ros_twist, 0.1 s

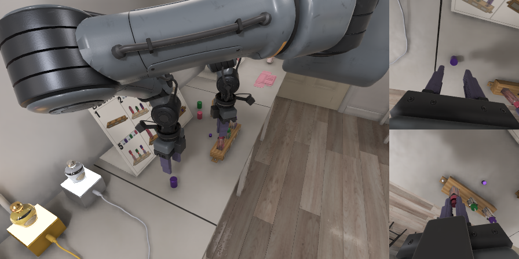R 241 26 916, 0 0 -100, 71 -70 0, 13. L 323 246 913, 0 0 -100, 1 -100 0, 46. Camera 46 624 1440, 35 -68 -64, -89 -46 0

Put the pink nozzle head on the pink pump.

right_twist: {linear: {x: 0.004, y: 0.001, z: -0.027}, angular: {x: 0.00, y: 0.00, z: 0.00}}
right_gripper: {position: 0.008}
left_twist: {linear: {x: 0.000, y: 0.000, z: 0.000}, angular: {x: 0.00, y: 0.00, z: 0.00}}
left_gripper: {position: 0.046}
